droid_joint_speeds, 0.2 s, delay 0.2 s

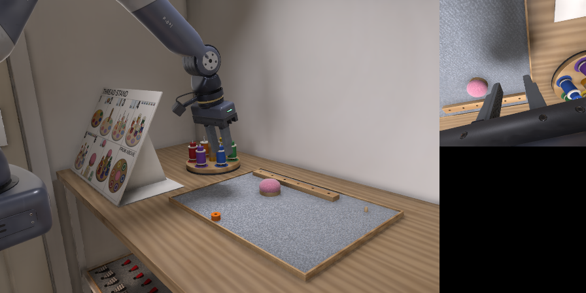R joints 11 49 85 3 34 -10, 579 -89 117, 22 -1 -97, 5 100 0, 36. Torso joints 589. Base. Camera -19 -650 333, 70 67 -25, 68 -73 -5

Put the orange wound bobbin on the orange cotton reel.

[0.33, -0.04, 0.41, 0.14, -0.32, -0.33, 0.67, 0.000, 0.000, 0.000, 0.00]
